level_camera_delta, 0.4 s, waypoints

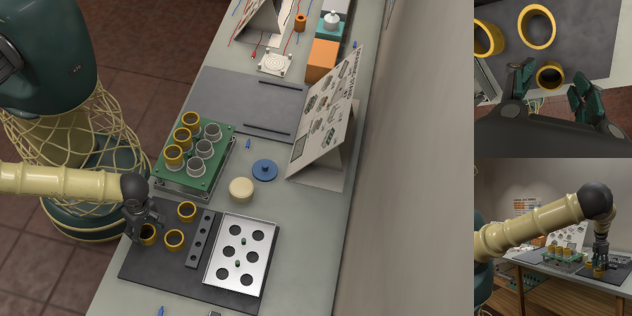R -273 1278 648, 0 100 0, -68 0 -74, 70. Camera 1354, -1 82 58, 100 1 0

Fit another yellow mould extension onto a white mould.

R501529502500499500500
